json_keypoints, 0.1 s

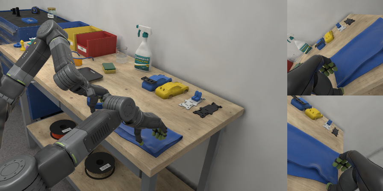R 673 79 52, 13 11 -98, 76 63 18, 46, tips 15 16 124, 21 77 125, 4 78 125, -13 78 121, -28 80 109. L 484 231 52, 10 11 -99, -67 -72 -15, 47, tips 15 -16 125, 21 -78 125, 4 -78 125, -13 -78 122, -28 -79 109. Camera 632 -619 595, 1 88 -47, 100 3 8
{"right": {"points": [656.6, 65.2, 170.3, 647.7, 57.6, 46.3, 697.9, 99.5, 58.0], "thumb": [15.0, 16.1, 124.1], "index": [21.1, 77.4, 125.4], "middle": [4.2, 77.7, 125.1], "ring": [-12.6, 78.0, 121.4], "little": [-27.7, 80.0, 109.1]}, "left": {"points": [472.3, 217.2, 170.5, 461.2, 206.6, 46.8, 506.3, 255.0, 56.8], "thumb": [15.2, -15.7, 124.6], "index": [20.8, -77.6, 125.1], "middle": [3.8, -77.7, 124.8], "ring": [-12.5, -77.9, 122.1], "little": [-28.1, -79.5, 109.3]}}

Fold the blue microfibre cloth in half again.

{"right": {"points": [653.7, 61.5, 172.0, 644.4, 53.6, 48.1, 694.7, 95.7, 59.5], "thumb": [14.8, 15.4, 124.1], "index": [21.1, 77.3, 125.4], "middle": [4.2, 77.5, 125.0], "ring": [-12.9, 78.2, 121.3], "little": [-27.6, 80.2, 109.1]}, "left": {"points": [469.8, 213.5, 173.2, 458.2, 201.9, 49.7, 503.2, 250.2, 59.0], "thumb": [15.1, -15.6, 124.3], "index": [20.8, -77.5, 125.1], "middle": [3.9, -78.2, 125.5], "ring": [-12.8, -77.2, 122.2], "little": [-28.0, -78.9, 109.4]}}
